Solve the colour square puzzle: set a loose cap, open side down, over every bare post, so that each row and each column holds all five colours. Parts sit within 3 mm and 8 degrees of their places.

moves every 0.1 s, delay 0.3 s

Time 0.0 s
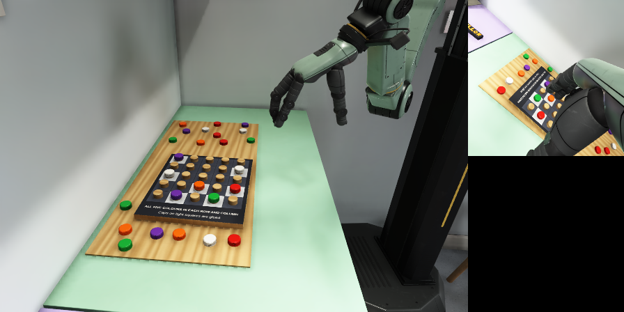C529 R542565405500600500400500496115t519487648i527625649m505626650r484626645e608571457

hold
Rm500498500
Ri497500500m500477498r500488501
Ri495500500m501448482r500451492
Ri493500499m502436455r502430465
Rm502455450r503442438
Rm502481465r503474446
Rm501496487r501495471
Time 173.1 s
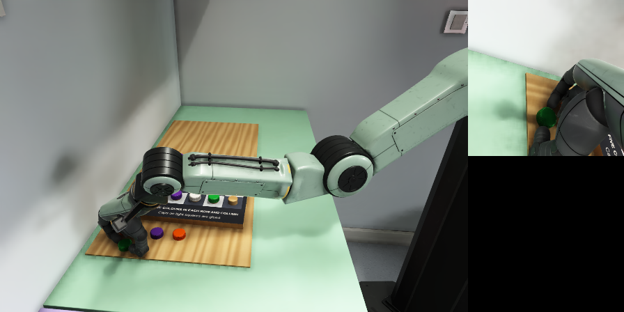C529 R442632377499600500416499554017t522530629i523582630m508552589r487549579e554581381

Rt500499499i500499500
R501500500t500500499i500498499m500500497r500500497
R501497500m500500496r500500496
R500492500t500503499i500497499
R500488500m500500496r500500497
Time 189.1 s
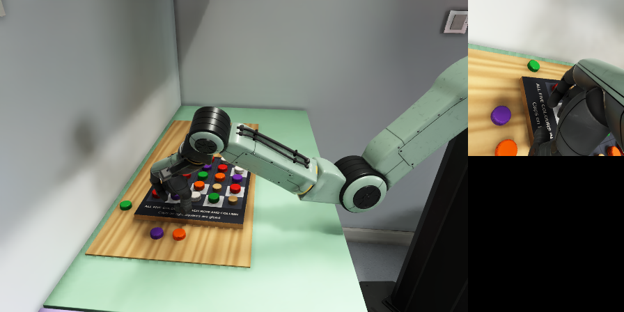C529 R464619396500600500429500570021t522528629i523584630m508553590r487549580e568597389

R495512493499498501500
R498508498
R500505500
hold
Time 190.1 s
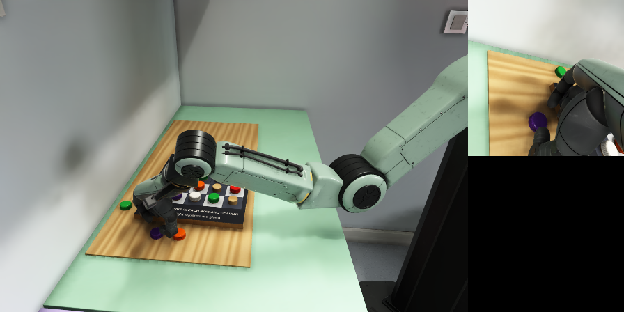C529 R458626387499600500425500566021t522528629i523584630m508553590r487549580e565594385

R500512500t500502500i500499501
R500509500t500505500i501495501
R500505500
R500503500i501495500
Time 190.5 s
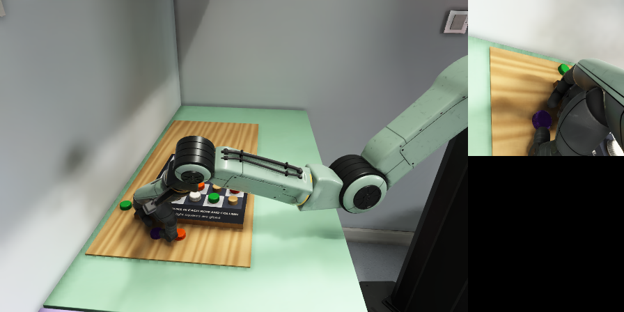C529 R458630386500600500425500566021t522528629i523584630m508553590r487549580e565594385

Rt500502500i500495500
Ri500495500
Rt500499499i500499499m500500499
R502500499t500500499i500498499m500500496r500500497
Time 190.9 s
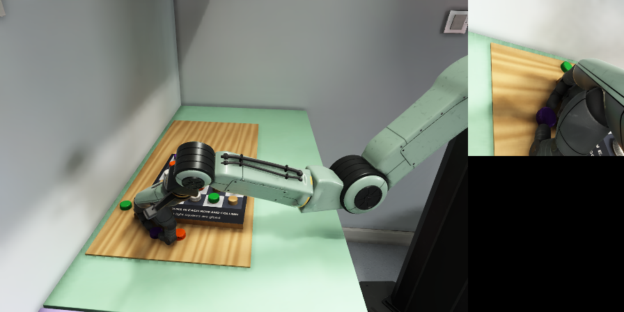C529 R457632387499600500425499566014t522533629i523580631m508553590r487549580e566594385

R501496499r500500496
R500490500t500503499i500497499m500500496
R500487500m500500496r500500497
R500489500m500500496r500500497
R500492500m500500496r500500497
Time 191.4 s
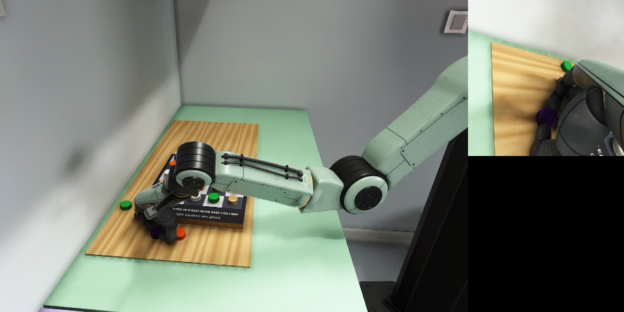C529 R458631387499600500425499566014t522532629i523578630m508553586r487549577e566594385

R500495500i500497499r500501497
hold
hold
hold
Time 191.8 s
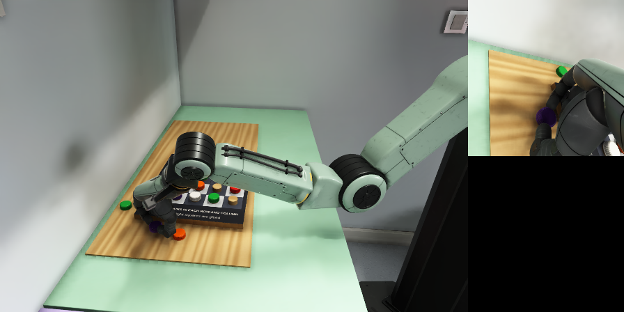C529 R458627386499600500425499566013t522533628i523578630m508553581r487549573e565594385

R500495501
R502490503500501500500
R509486510500503500500
R516485518500504500500
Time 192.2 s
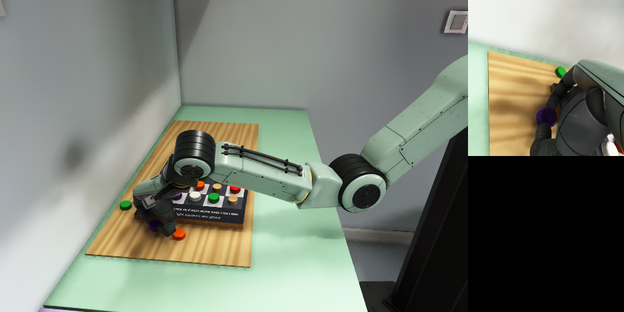C529 R458626387500600500425500566012t522533628i523578630m508553580r487550571e565593385

R523488527500503500500
R529492534500503499500
R532497537500504499500
R532500538500504499500
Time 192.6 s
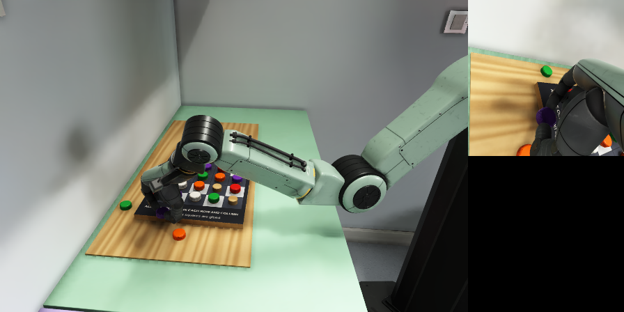C529 R463620392499600500428499569012t522533628i523578630m508553580r487550571e566595386

R531501537500504499500
R530501536500504499500
R527502532501504499500
R523504527501504499500
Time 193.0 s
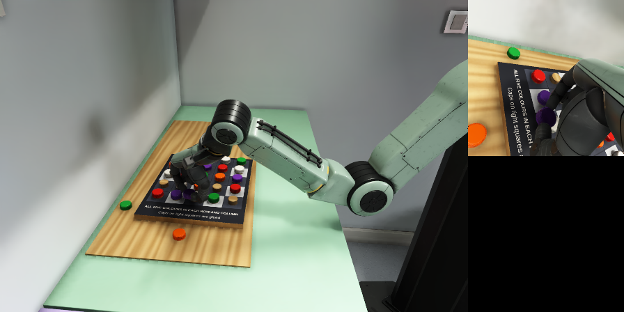C529 R477618409499600500432499573012t522534628i523578630m508553580r487550571e575603393

R518505522500504499500
R514506517500503499500
R508506510
R504506504501501500500
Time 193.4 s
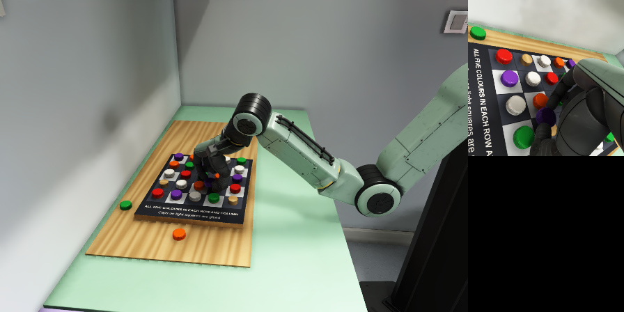C529 R488619422499600500436500577012t522534628i523578630m508553580r487550571e583608399

hold
hold
hold
hold
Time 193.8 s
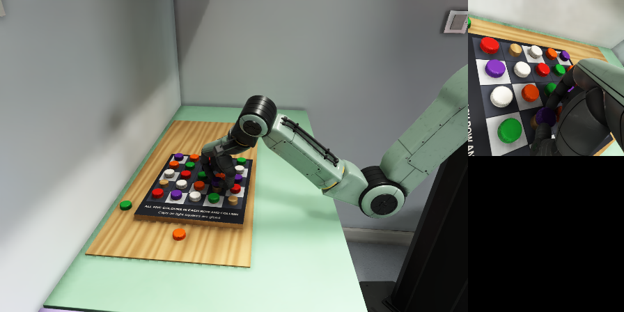C529 R491622426499600500438499579012t522534628i523578630m508553580r487550571e587610400

R500501500
R500503500
R500505500
R500506500
R500506500
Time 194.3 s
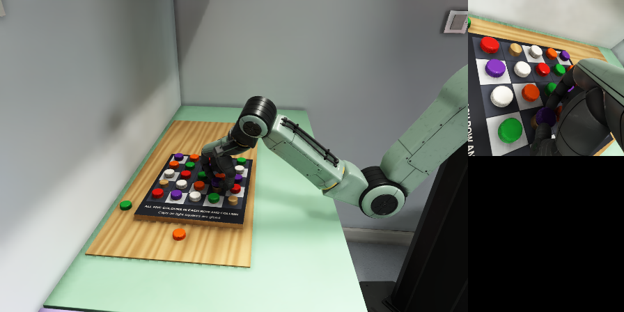C529 R491622426499600500438499579012t522534628i523578630m508553580r487550571e587610400

R500506500
R500506500
R500505500
R500503500
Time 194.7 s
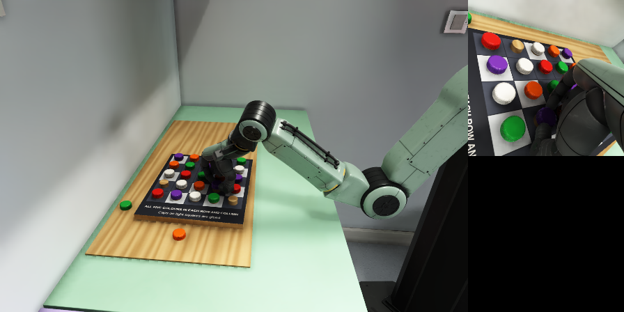C529 R491625426499600500438499579012t522534628i523578630m508553580r487550571e588611400

hold
hold
Rt500501500i500498500
Rt500499500i500499500
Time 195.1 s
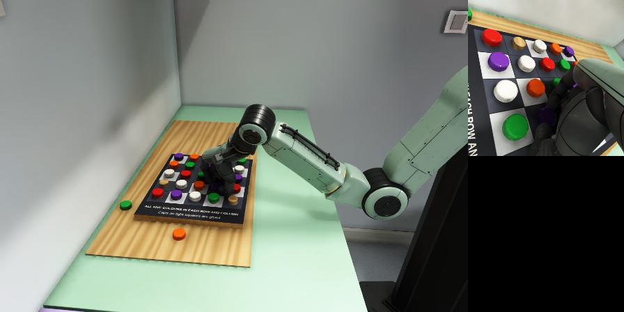C529 R491626426499600500438499579012t522534628i523578630m508553580r487550571e589611400

Ri500501500
Rt500499500
Rt500499500i500501500
Rt500498500i500502500
Rt500497500i500503500
hold
Rm500500501
hold
R501499500t500498500
R501496500
R500492500
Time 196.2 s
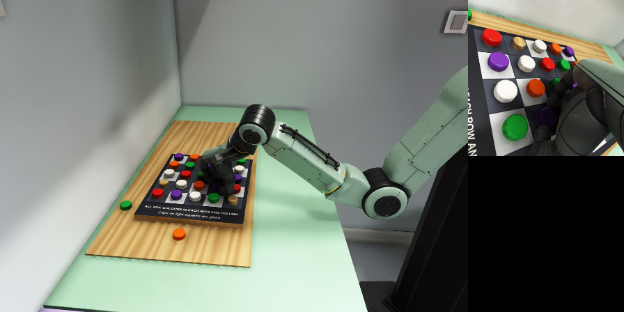C529 R491626426499600500438499579018t522530628i523582630m508553581r487550571e589611400

R499488500t500500501m500500502r500499503
R497488495t500499501i499502500m500500505r500499505
R493490486500498500500t500499500m500500506r500499506
R488492475500495499500m500500505r500500505
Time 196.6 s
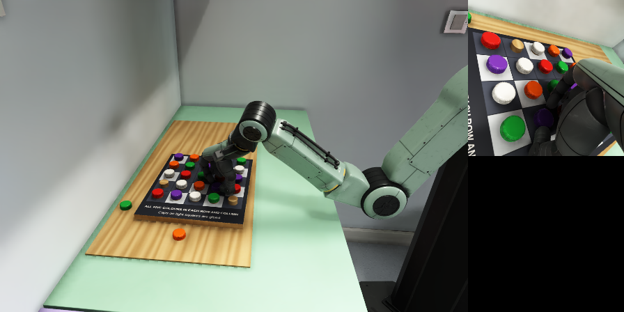C529 R491624426499600500438499579019t522529628i523582630m508553581r487550571e588611400

R484493466500494499500m500500503
R481494461500493500500m500500502r500500502
R480496459500492500500
R480499459499492500500
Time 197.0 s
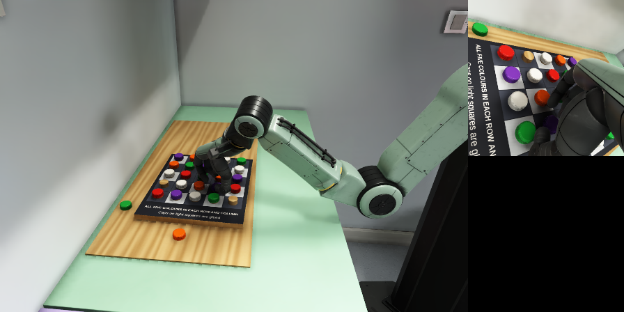C529 R488620420500600500435500576021t522528629i522584631m508552587r487548578e584609398

R480501459499492501500
R482504463499492501500
R485508469500492500500
R488510477500493501500
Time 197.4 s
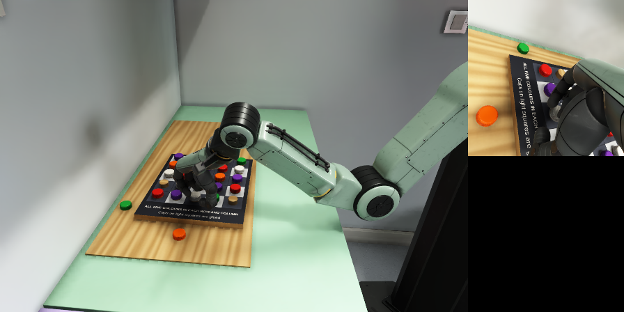C529 R478619400500600500426500567021t522528628i522584631m508552589r487548580e578605392

R492513485499494501500
R496513492499495501500
R499510497499496500500
R500505499
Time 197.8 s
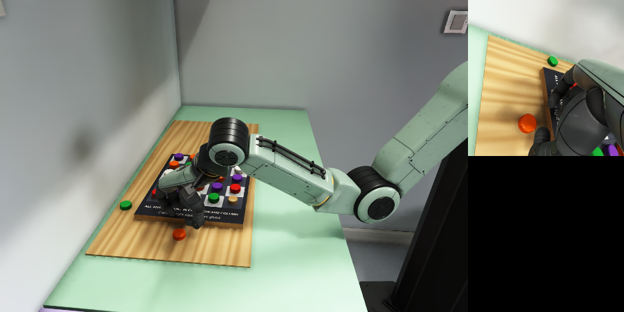C529 R471622387500600501419500559021t522528628i522584631m508552589r487548580e575602387

R500502500500499501500
hold
hold
hold
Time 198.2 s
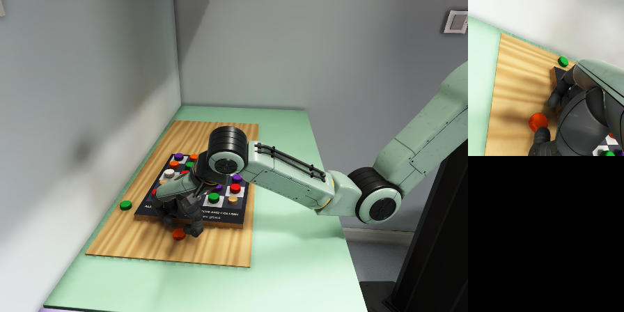C529 R471626386500600500416500555021t522528628i522584631m508552589r487548580e576603387

R500504501
R501510501
R501512501
R500512500t500501500i500498500
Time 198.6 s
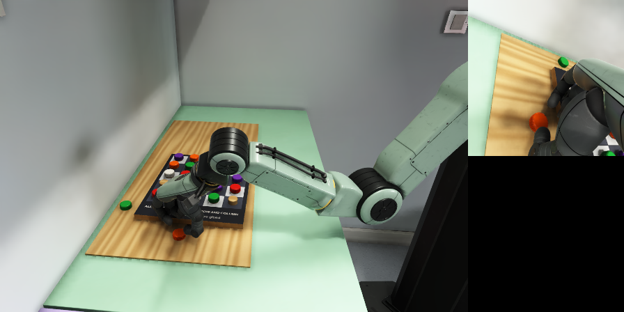C529 R471626386499600500416499554021t522528628i522584631m508552589r487548580e577603387

R500509500t500505500i501495500
R500506500
Ri501495500
Rt500502500i500495500
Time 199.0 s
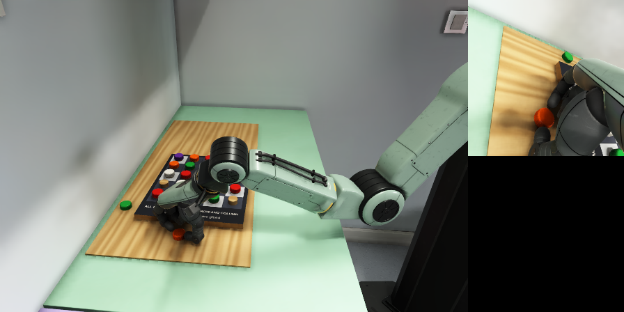C529 R471632386500600500416500554020t522528628i523583631m508552589r487548580e578604387

Rt500499500i500498500
Rm500500499r500500499
R501499499t500500499i500499499m500500496r500500497
R501495499t500503499i500497499r500500496
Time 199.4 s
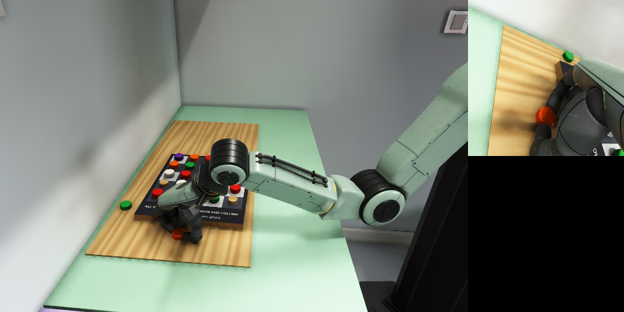C529 R471632386499600500416499554014t522533629i523579630m508552589r487548580e578605388

R500490500m500500496
R500488500m500500496r500500497
R500489500i500497500m500500496r500500497
R500491500m500500497r500501497
R500495500
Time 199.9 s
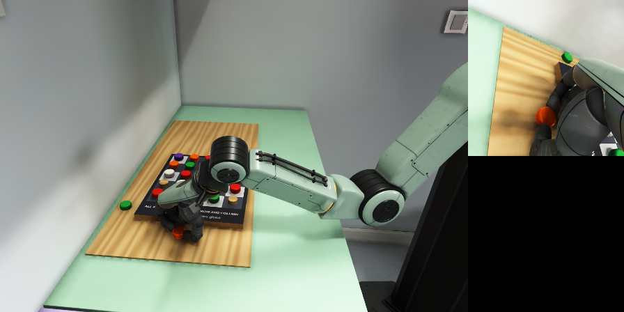C529 R471630386499600500416499554013t522533628i523578630m508553585r487549576e578604387

hold
Rr499501499
hold
R500499500
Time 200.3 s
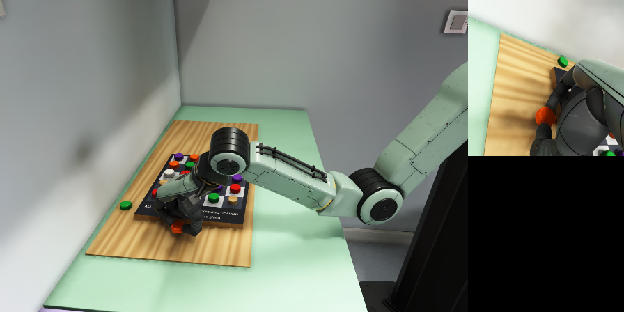C529 R471626386499600500416499554013t522533628i523578631m508553581r487549572e577603387

R501495501500502500500
R503490503500504500500
R510486508500505500500
R518484515500507499500
R527487524500508499500
R534492530500508500500
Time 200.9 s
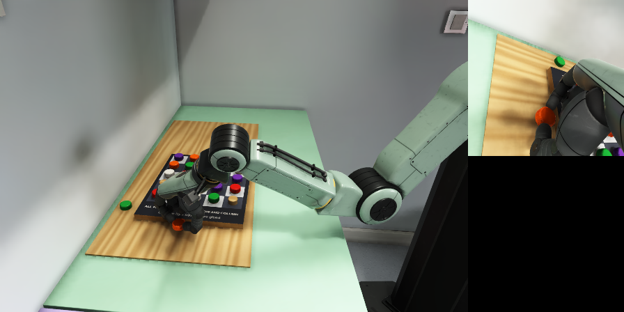C529 R472624387499600500418499557012t522533628i523578631m508553581r486550571e576603387

R537497531500507500500
R536501531500508499500
R533503528501508498500
R528504524501508499500
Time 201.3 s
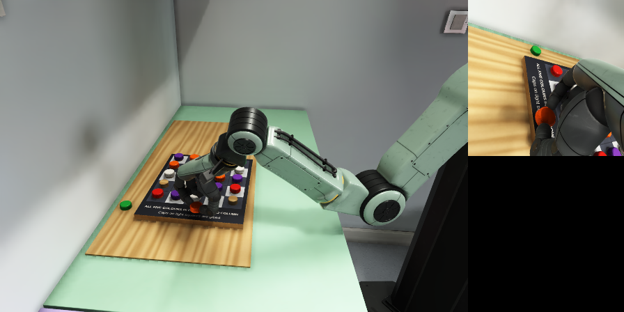C529 R483618396499600500425499566012t522533628i523578631m508553581r486550571e582607390

R522505518500507499500
R516506514500506499500
R510507509501505499500
R505506504501503499500
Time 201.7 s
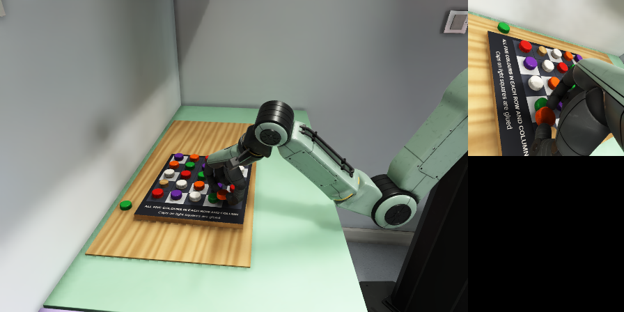C529 R497619408499600500433499574012t522533628i523578631m508553581r486550571e591612394

R501504501
R500501500
hold
hold
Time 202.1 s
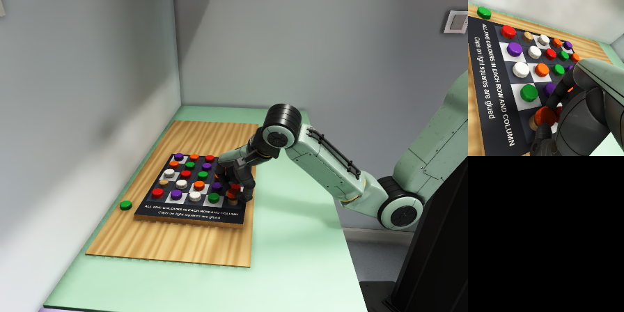C529 R502621412499600500438499579012t522533628i523578631m508553581r486550571e595614395

R500501500
R499503499
R500505499
R500505500
R500506500
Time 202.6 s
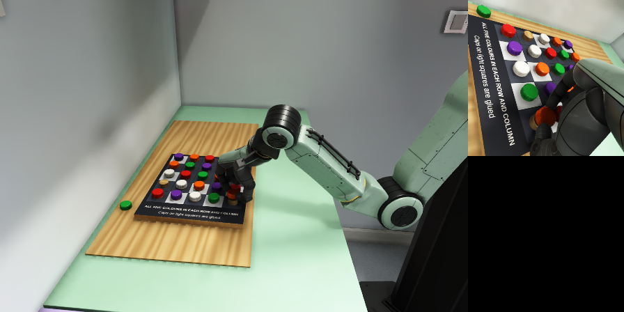C529 R502622413500600500438499579012t522533628i523578631m508553581r486550571e595614395

R500506500
R500506500
R500505500
R500503500t500501500i501496498
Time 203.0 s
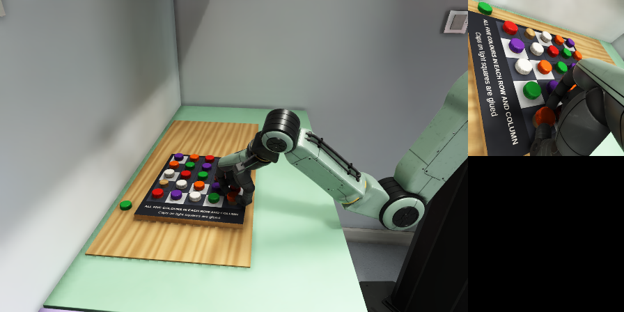C529 R502624412500600500438500579012t522533628i523578631m508553581r486550571e596614395

hold
hold
Ri500498500
Rt500500499i500500501
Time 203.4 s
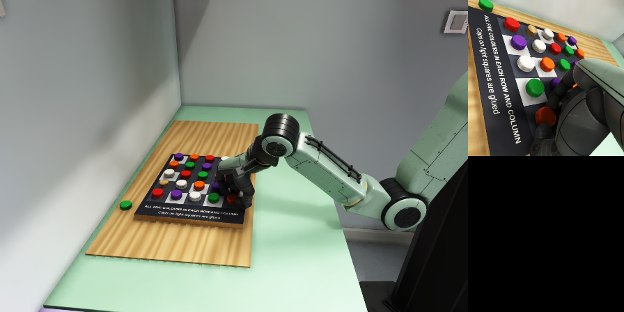C529 R502626412500600500438499579012t522533629i523578631m508553581r486550571e597615395

Rt500499500i500501500
hold
Rt500499500i500501499
Rt500498500i499502500
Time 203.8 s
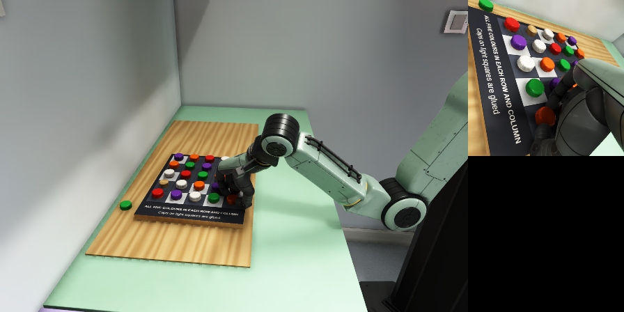C529 R502626412500600500438499579013t522533629i523578631m508553581r486550571e597615395

Rt500496500i499503500
Rt500497500
Rt500499500i500502500m500500504r500499504
Rt500501500m500500506r500499506
R501499499m500500507r501499506
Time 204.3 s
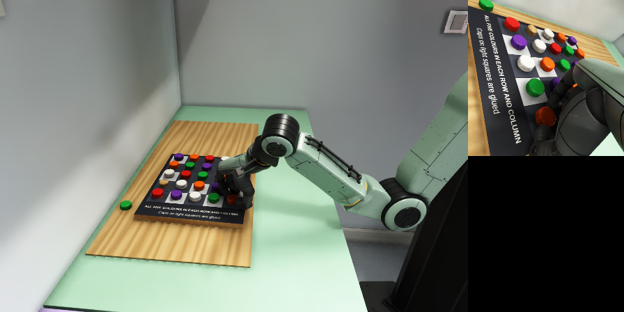C529 R502626412500600500438499579017t522530629i523581630m508553581r486550571e597615395

R501496499r501499504
R500492500m500500503
R500489500
R493488500499501500500t500498500i499502500r500500501
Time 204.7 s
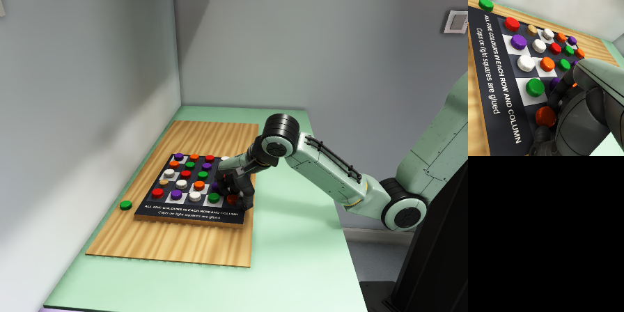C529 R502626412500600500438499579019t522530629i523583630m508552587r486549577e597615395

R480488500499502501500
R466491500499504503500i500501500
R455493499498505504500
R448495499498506504500
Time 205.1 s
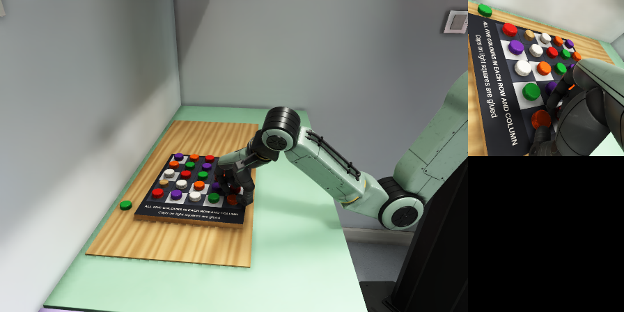C529 R501622412499600500439500579019t522529629i523583630m508552589r487548579e594614395

R446497499498507505500
R446498499498506505500
R447498500498506505500
R449499500498506505500
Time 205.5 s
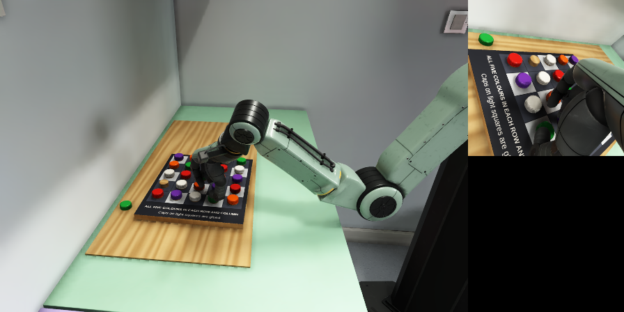C529 R482619412495600498445499583021t522528629i523585631m508552589r487548580e579606394

R454500499498505505500
R457501499498505505500
R462504500498505505500
R467506499498504505500
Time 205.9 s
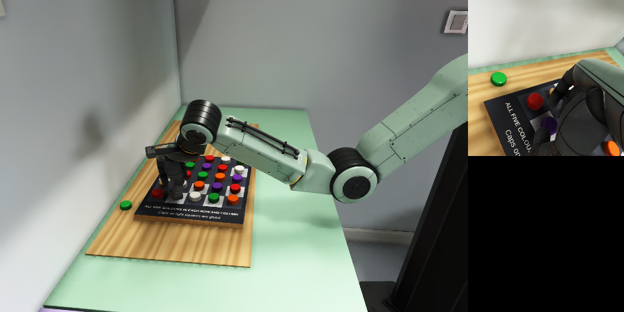C529 R459618412490599495453499588021t522528629i523585631m508552589r487548580e563592394

R470508499498504505500
R475511499499505505500
R482514499499505505500
R491512499499503504500
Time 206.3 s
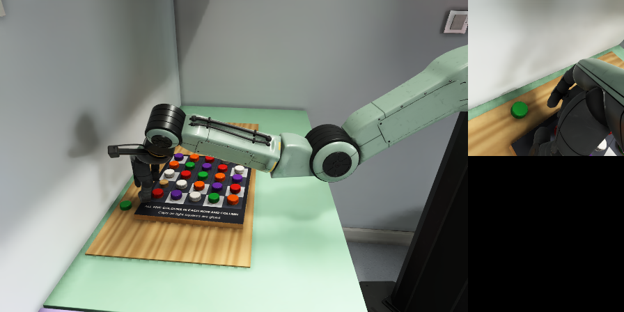C529 R441620411484598493460500592021t522528629i523585631m508552589r487548580e551579393

R497509500499502502500
hold
hold
hold
